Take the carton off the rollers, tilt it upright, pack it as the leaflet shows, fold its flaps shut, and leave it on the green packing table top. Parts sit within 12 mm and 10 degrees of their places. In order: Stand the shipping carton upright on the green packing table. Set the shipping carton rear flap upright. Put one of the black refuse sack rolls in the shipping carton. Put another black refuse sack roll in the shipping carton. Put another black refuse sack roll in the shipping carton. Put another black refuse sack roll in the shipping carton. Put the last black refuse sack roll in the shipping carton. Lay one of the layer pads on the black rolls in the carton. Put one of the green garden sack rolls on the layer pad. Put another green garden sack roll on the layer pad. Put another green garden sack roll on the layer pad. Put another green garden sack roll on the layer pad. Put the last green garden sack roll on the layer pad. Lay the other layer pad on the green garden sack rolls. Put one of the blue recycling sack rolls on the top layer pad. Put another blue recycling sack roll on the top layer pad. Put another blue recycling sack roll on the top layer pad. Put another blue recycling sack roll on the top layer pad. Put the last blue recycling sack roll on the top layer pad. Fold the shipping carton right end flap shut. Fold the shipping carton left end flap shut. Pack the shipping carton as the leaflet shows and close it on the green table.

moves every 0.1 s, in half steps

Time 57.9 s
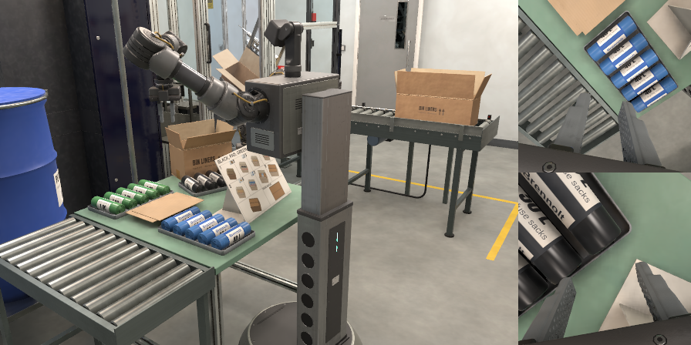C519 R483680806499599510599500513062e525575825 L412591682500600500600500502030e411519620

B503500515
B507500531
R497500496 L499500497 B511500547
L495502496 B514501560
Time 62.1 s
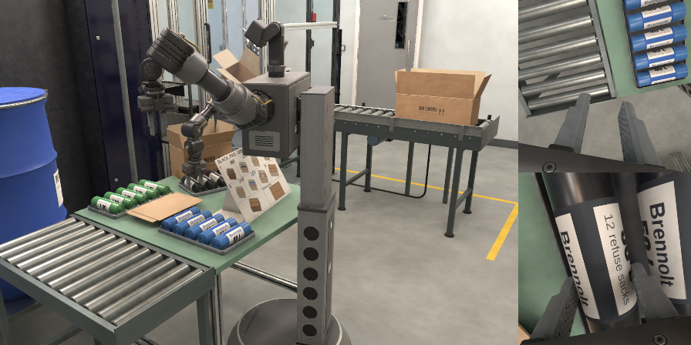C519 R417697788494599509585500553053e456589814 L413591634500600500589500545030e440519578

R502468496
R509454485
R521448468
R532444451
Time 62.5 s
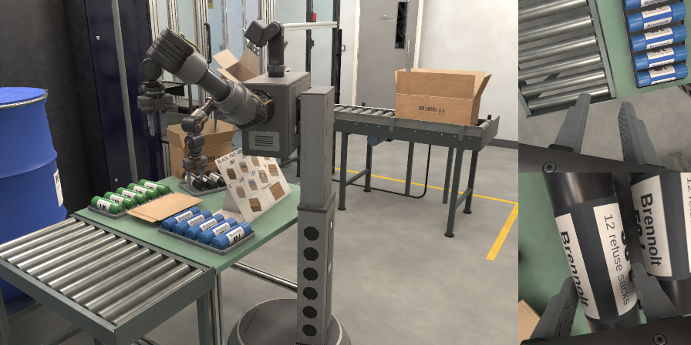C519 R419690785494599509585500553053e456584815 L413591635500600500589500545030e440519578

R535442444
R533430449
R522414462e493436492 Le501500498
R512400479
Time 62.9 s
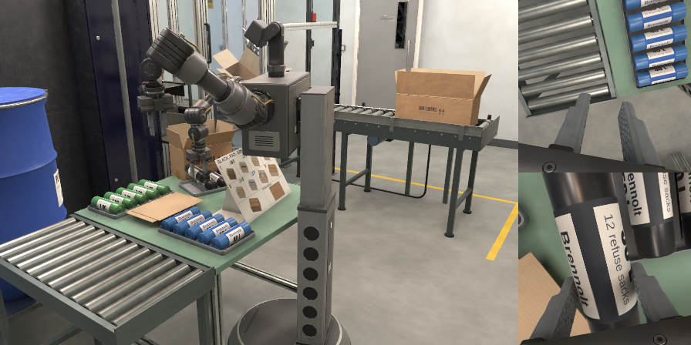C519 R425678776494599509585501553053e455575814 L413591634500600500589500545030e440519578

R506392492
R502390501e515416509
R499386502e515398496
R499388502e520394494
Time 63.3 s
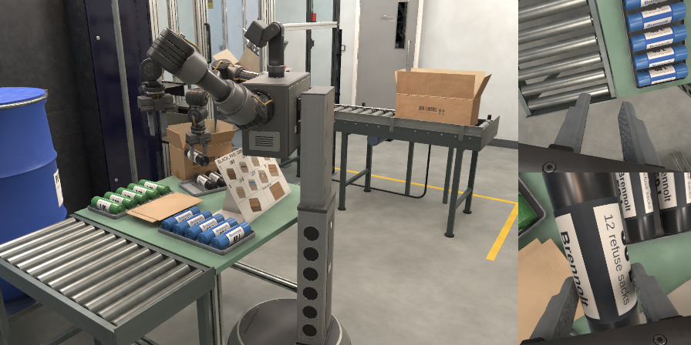C519 R426657774494599509585501553053e457558815 L413591634500600500589500545030e440519578

R498388504e527400495
R494400522e536408499
R489412543e544422510
R480440572e545454527
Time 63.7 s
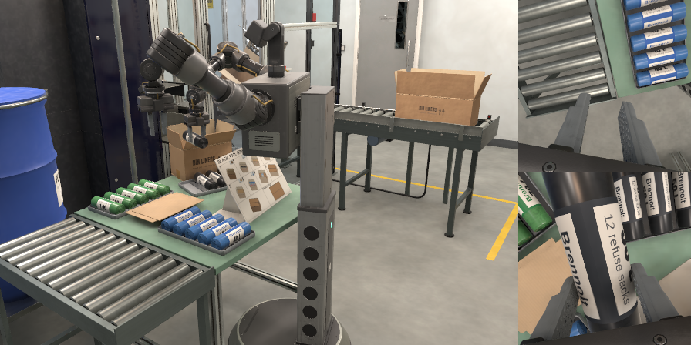C519 R425633778494599509585500553053e464539815 L413591634500600500589500545030e440519578

R475466596e543484540
R471484610500498500500e538502542
R471490610e532504535
R471488605e526502525
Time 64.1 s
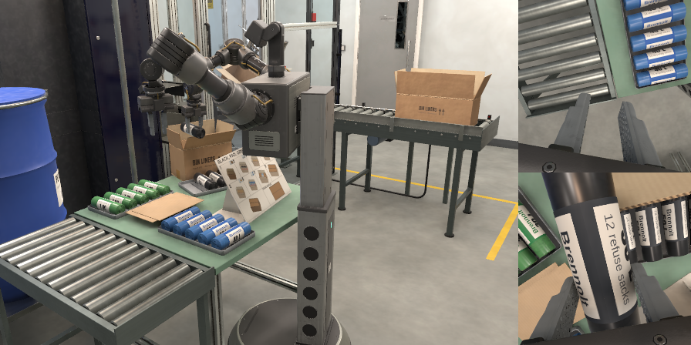C519 R420629799495600508584500554053e472537823 L413591635500600500589500545030e440519578

R471486605
R471486605
R471488605
R472490608
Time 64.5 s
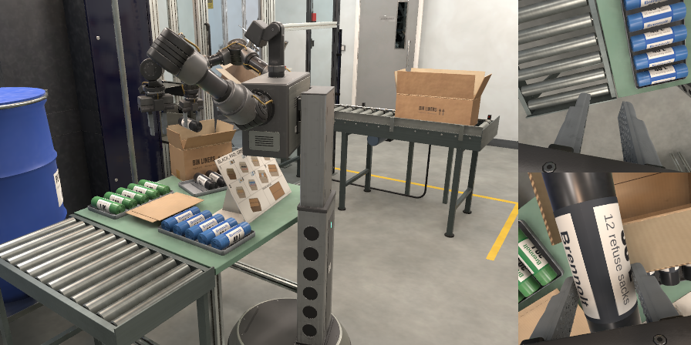C519 R414626820495600508584500554053e475539827 L413591634500600500589500545030e440519578

R472490606
R474490594
R477490578
R486494544
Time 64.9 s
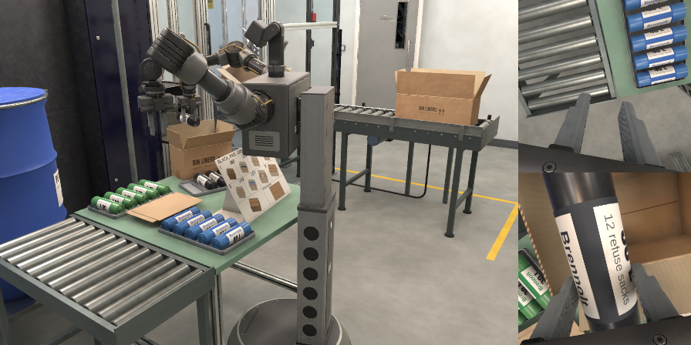C519 R409624840494600508584500554053e472541826 L413591635500600500589500545030e440519578

R494496517
hold
R501498498
hold
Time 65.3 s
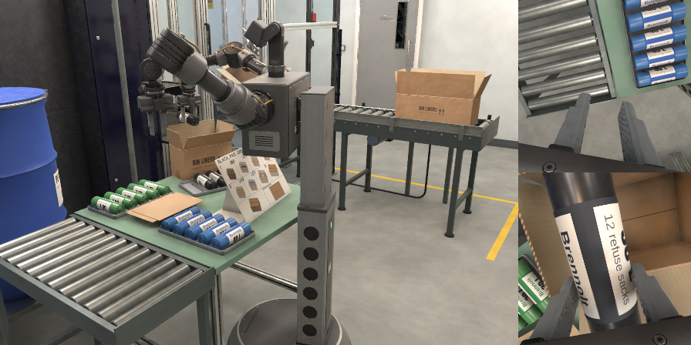C519 R408624842494599509584500554053e472542825 L413591634500600500589500545030e440519578

hold
R496532498
R494566499e487546509
R490594502e483568512
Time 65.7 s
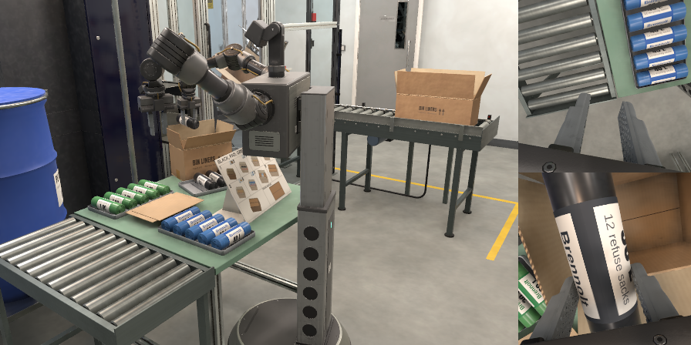C519 R407630841495599509584500554053e470546826 L413591634500600500589500545030e440519578

R487602505e481576509
R489604508e481582507
R491600509
R497604507
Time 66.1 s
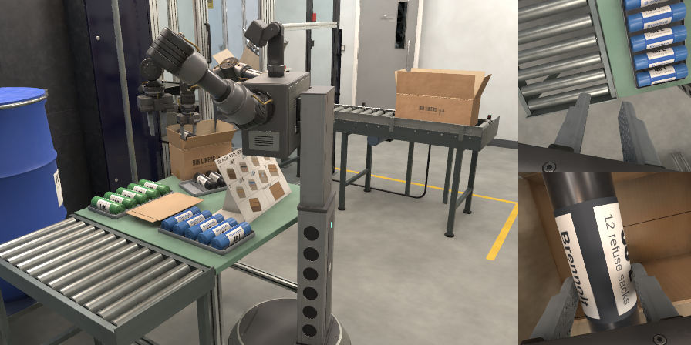C519 R405651843495600508584500554053e466562827 L413591635500600500589500545030e440519578

R499610502
R500614500
R500614500
R500616500
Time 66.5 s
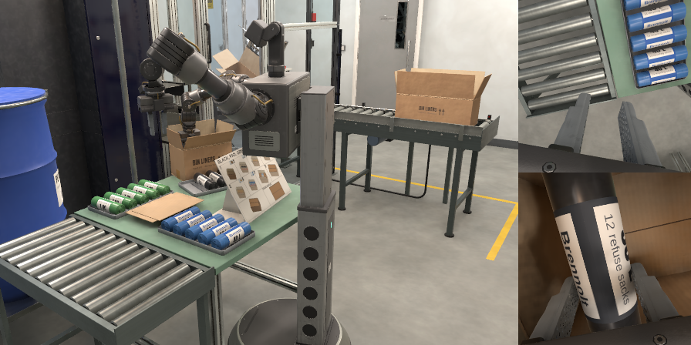C519 R405674843495600508584500554053e463578825 L413591635500600500589500545030e440519578

R500612500
R501592498
R501570498
R498544499
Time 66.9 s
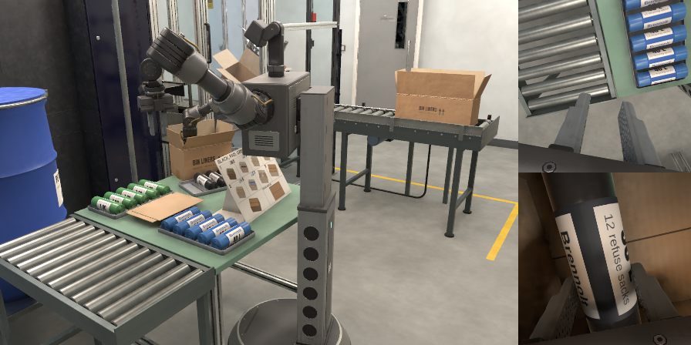C519 R405692843495600508584500554053e460593818 L413591635500600500589500545030e440519578

R500526500502498501510
R500510500502500501506
R501502503500500500500
hold
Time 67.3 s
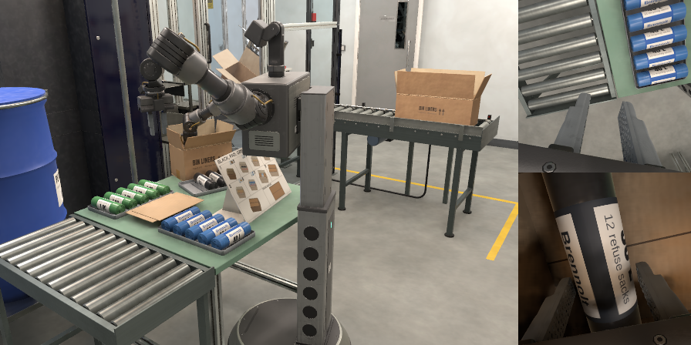C519 R405697843494599509584500554059e459596816 L413591634500600500589500545030e440519578

hold
hold
hold
hold
R503470499
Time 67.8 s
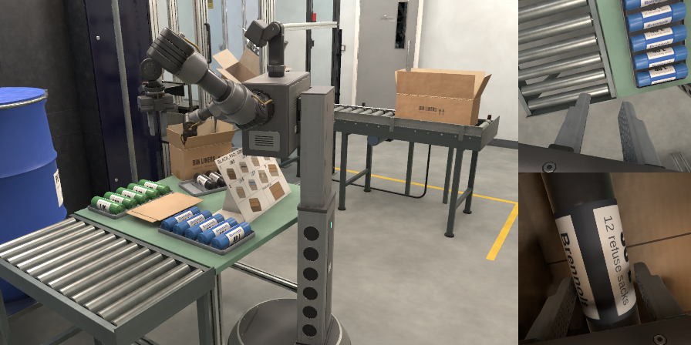C519 R405697843494599509584500555059e459597816 L413591634500600500589500545030e440519578

R502438501500500500503
R503406504
R506394501
R506382501
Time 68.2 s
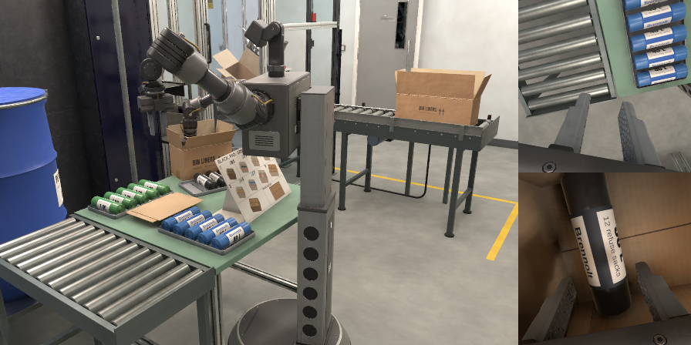C519 R406678844494599509584500555062e463583824 L413591635500600500589500545030e440519578

R506382501
R508382502
R511386496
R517388483
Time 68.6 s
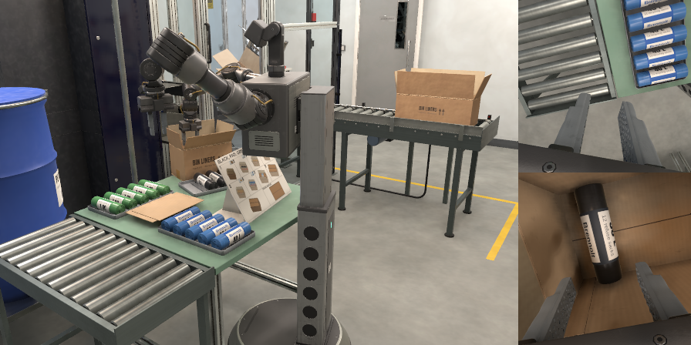C519 R407655843494599509584500555062e468567830 L413591635500600500589500545030e440519578

R525396465
R536410446
R544428425e536436512
R550446413e532438506
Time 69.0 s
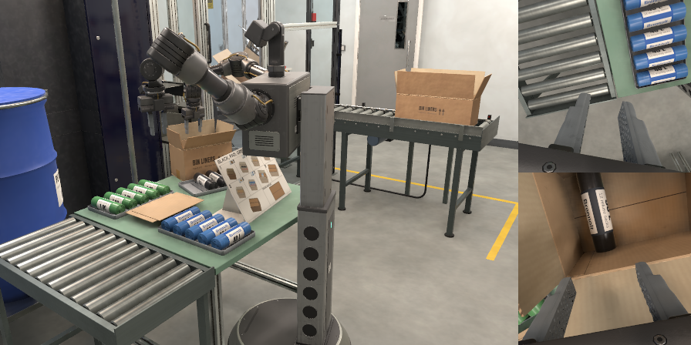C519 R413639834494599509584500555062e476554833 L413591635500600500589500545030e440519578

R554462404e524446500
R555484400e515468500
R556506398499502497500e504488500
R554532404e490510498
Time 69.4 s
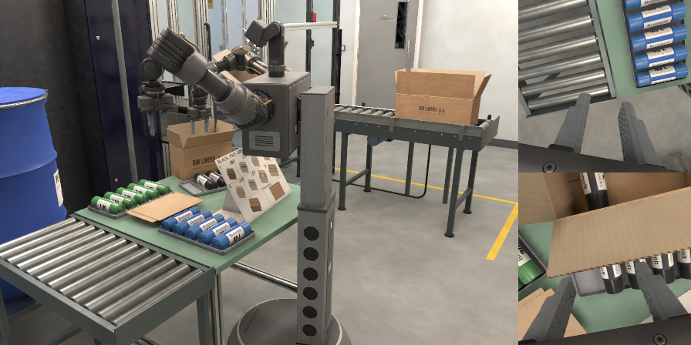C519 R425635812494599510584500554062e479546834 L413591634500600500589500545030e440519578

R550556413e480526495
R542580425498500499500e469542490
R533594438e464556488
R529602447e462566487
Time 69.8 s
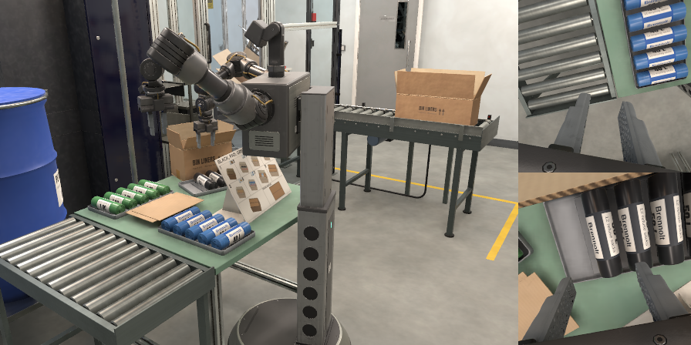C519 R433651798494599509584500554062e474553832 L413591634500600500589500545030e440519578

R527604451e463578485
R528604454e467586485
R526600453e469586481
R524590458e473572478
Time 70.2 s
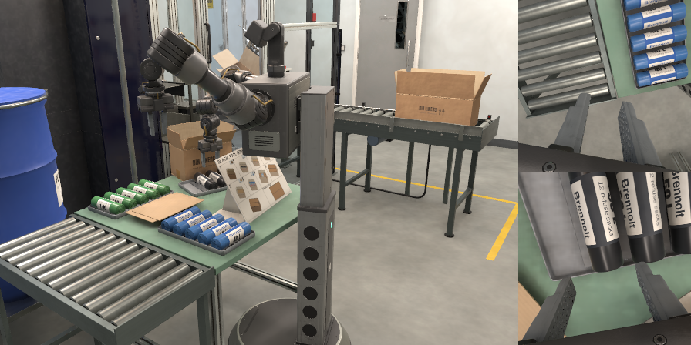C519 R438670789494599509584500554062e467570828 L413591635500600500589500545030e440519578

R521576465e477556478
R512546479e489536490
R503516493e497516496
Re500502500
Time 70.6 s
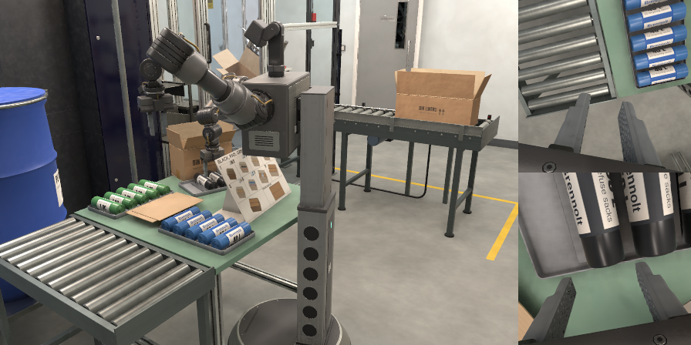C519 R440680784494599509584500554062e464578825 L413591634500600500589500545030e439519578

hold
hold
R486516520
R474536541
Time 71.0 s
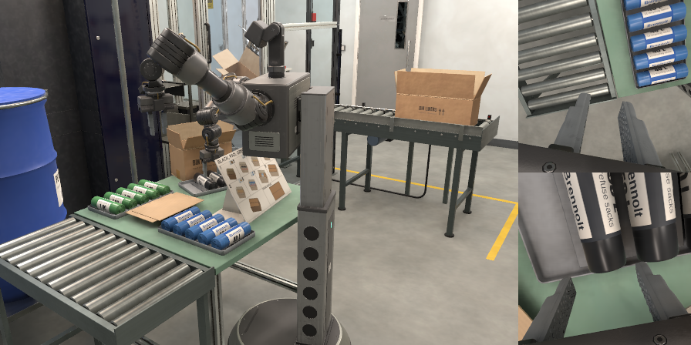C519 R439682787494599509584500554062e464579826 L413591634500600500589500545030e440520578

R466550555
R465552556
R472550546
R479546535
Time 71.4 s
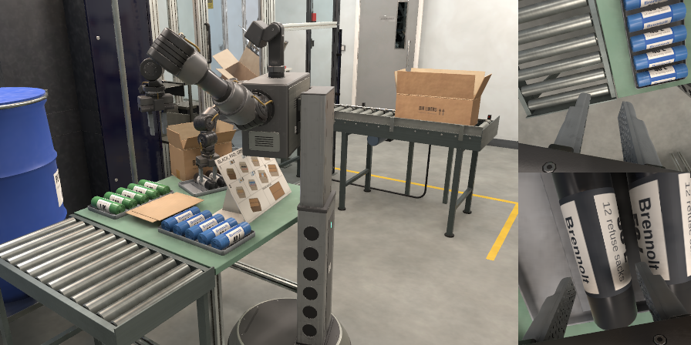C519 R433693797495599509584500554062e467585828 L413591635500600500589500545030e440520578

R488538516
R496528505
R500516500
hold
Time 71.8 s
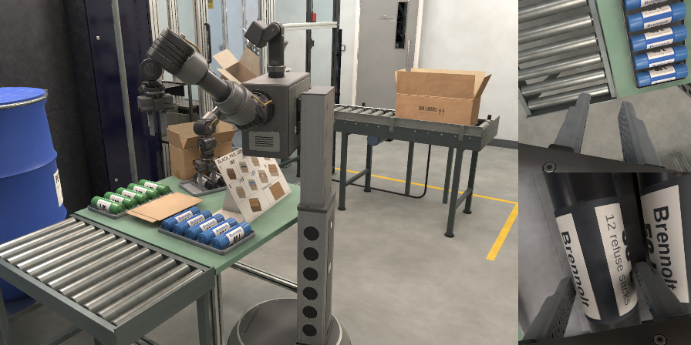C519 R432698798494599509584500554062e467589827 L413591634500600500589500545030e440520578

hold
R500498500500500500460
R500498500500500500460
R500500500500500500460
R500500500500500500460
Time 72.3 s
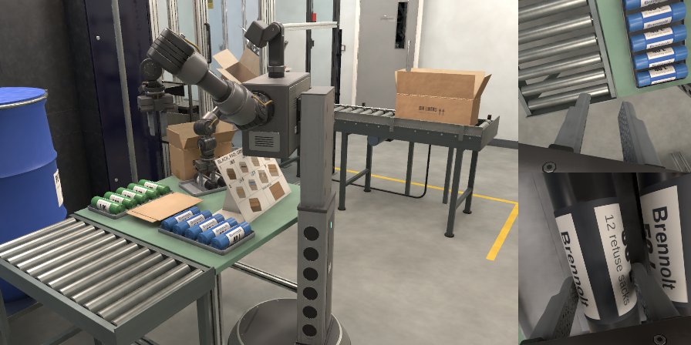C519 R432698798494599509584500554054e467589827 L413591634500600500589500545030e440520578

R500500500500500500490
R500500500500500500490
R500500500500500500490
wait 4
R500484500
R502466496
R511450481e496462503
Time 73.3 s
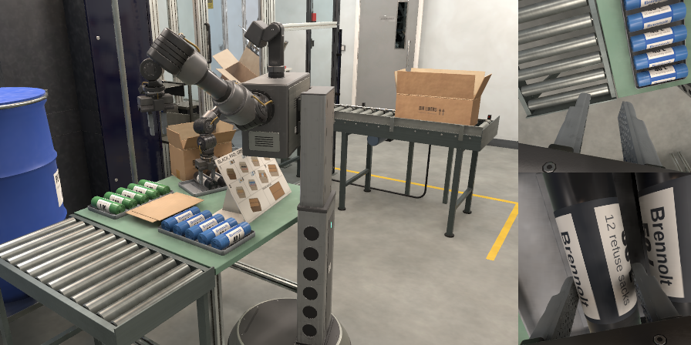C519 R432695798494599509584500554053e467587828 L413591635500600500589500545030e440520578

R523446464
R533442447
R536438442
R531424453
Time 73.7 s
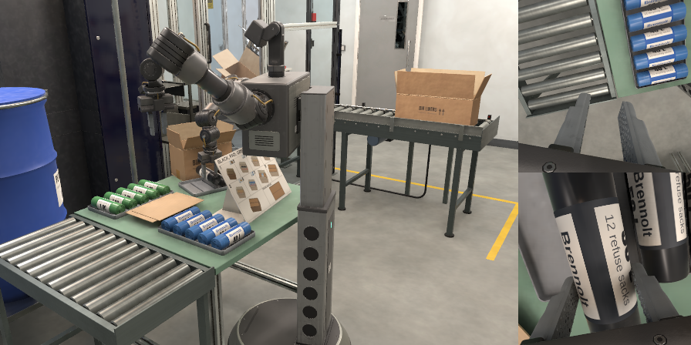C519 R437683789494599509584500554053e466580827 L413591634500600500589500545030e439519578

R522408466
R510392483e502418501
R505386494e507410499
R500384500e515406500
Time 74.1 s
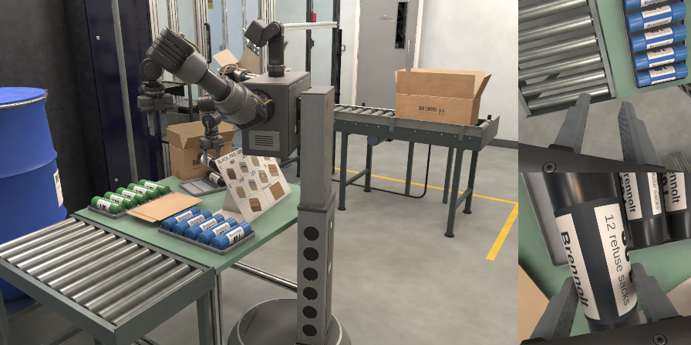C519 R440666785494599509584500554053e466565827 L413591635500600500589500545030e439519578

R500386500e520392494
R498382504e529388494
R499386511e539404501
R498404537e554428516
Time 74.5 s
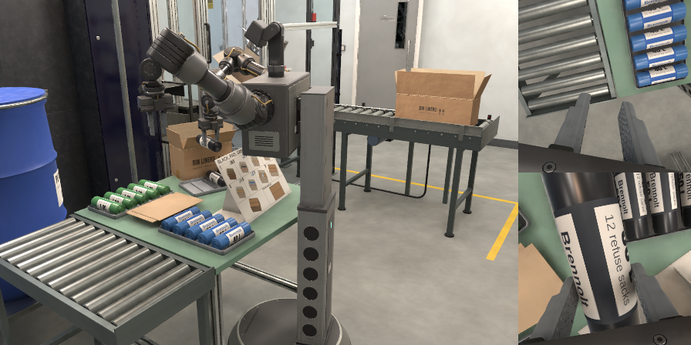C519 R440640785494599509584500554053e472545827 L413591634500600500589500545030e440519578

R497428567e567440527
R495456595e572462536
R495474610e570488544
R495486615e565508546
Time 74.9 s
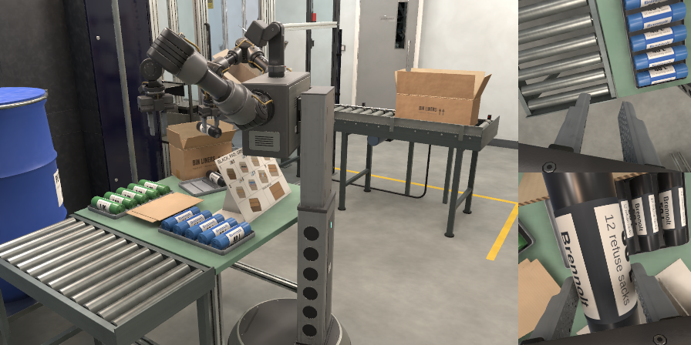C519 R440629802495600508584500554053e485537834 L413591634500600500589500545030e440519578

R494488616e559510539
R495490615e552510531
R493488614e544510525
R493488614e535510521
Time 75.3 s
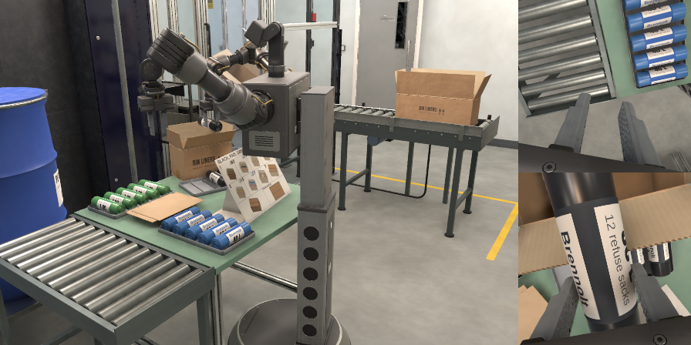C519 R438627825495600508584500554053e496540840 L413591635500600500589500545030e440519578

R494488616e528508515
R495490615
R494488612
R494490603
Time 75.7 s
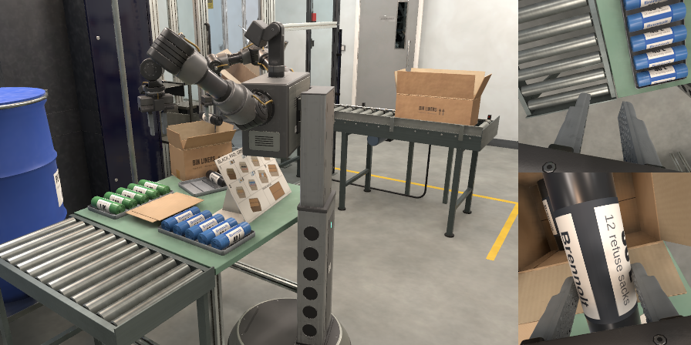C519 R438625846495600508584500554053e500541843 L413591635500600500589500545030e440519578

R494492588
R496494551
hold
R500498500502498501500
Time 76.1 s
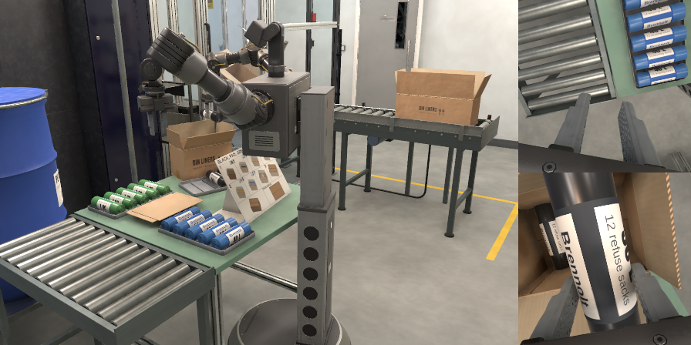C519 R437624861495600508584500554053e499542843 L413591635500600500589500545030e440519578

R499498497
hold
hold
hold
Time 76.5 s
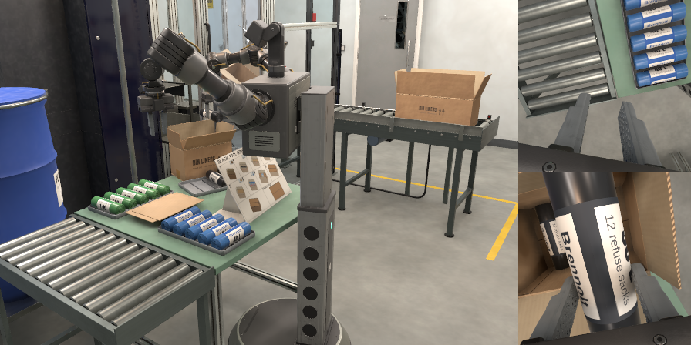C519 R437624860494599509584500555053e500542843 L413591635500600500589500545030e440519578

R503530504
R506564507
R507594512
R501604516e494568517
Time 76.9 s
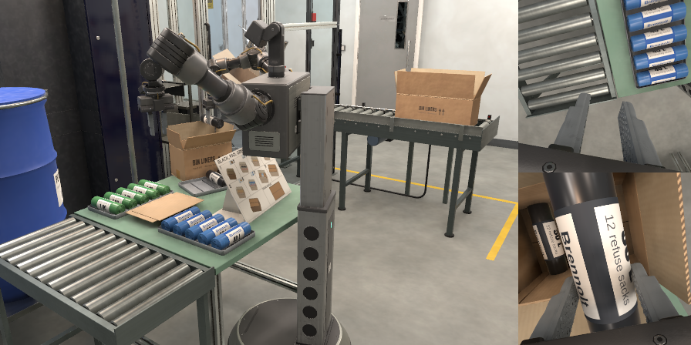C519 R438635862494599509584500555053e499548845 L413591634500600500589500545030e440519578

R499604517e491578515
R496600514e489574510
R495604506
R497608501
